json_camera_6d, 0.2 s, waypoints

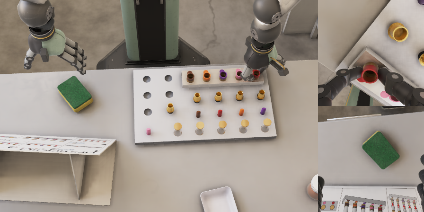R -279 -114 1391, 2 46 89, 100 -3 0, 126, tips 0 -75 145, 23 74 147, 0 74 147, -23 74 147. L 283 -95 1512, 6 44 90, -79 57 -22, 17, tips 0 17 144, 23 -84 142, 0 -18 146, -23 -88 141. Base. Camera 2255, -2 -46 -89
{"right": {"position": [-0.279, -0.114, 1.391], "rotation": [-0.028, -0.888, 0.458, 0.999, -0.033, -0.004], "gripper": 0.126, "thumb": [0.000, -0.075, 0.145], "index": [0.023, 0.074, 0.147], "middle": [0.000, 0.074, 0.147], "ring": [-0.023, 0.074, 0.147]}, "left": {"position": [0.283, -0.095, 1.512], "rotation": [0.608, 0.698, -0.377, -0.792, 0.568, -0.224], "gripper": 0.017, "thumb": [0.000, 0.017, 0.144], "index": [0.023, -0.084, 0.142], "middle": [0.000, -0.018, 0.146], "ring": [-0.023, -0.088, 0.141]}, "base": [0.000, 0.000, 0.000]}

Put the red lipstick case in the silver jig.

{"right": {"position": [-0.279, -0.113, 1.391], "rotation": [-0.029, -0.888, 0.459, 0.999, -0.034, -0.004], "gripper": 0.126, "thumb": [0.000, -0.075, 0.145], "index": [0.023, 0.074, 0.147], "middle": [0.000, 0.074, 0.147], "ring": [-0.023, 0.074, 0.147]}, "left": {"position": [0.283, -0.095, 1.512], "rotation": [0.608, 0.699, -0.377, -0.792, 0.569, -0.221], "gripper": 0.002, "thumb": [0.000, 0.017, 0.144], "index": [0.023, -0.084, 0.142], "middle": [0.000, -0.015, 0.146], "ring": [-0.023, -0.090, 0.140]}, "base": [0.000, 0.000, 0.000]}
